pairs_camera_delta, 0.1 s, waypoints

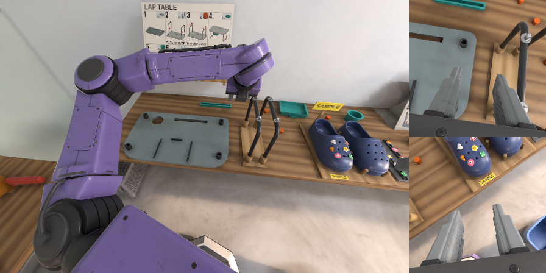R 468 72 322, 31 17 94, 85 40 -35, 40. L 120 -143 533, 7 11 99, 99 11 -9, 42. Base. Head 27 49. Camera 616, 0 -65 -76

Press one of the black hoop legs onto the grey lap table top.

R: position x=+0 y=+0 z=+0 rotation rx=+0.0 ry=-0.1 rz=+0.0 | L: position x=+84 y=+7 z=+17 rotation rx=+0.4 ry=-0.2 rz=-0.5 grip=-2
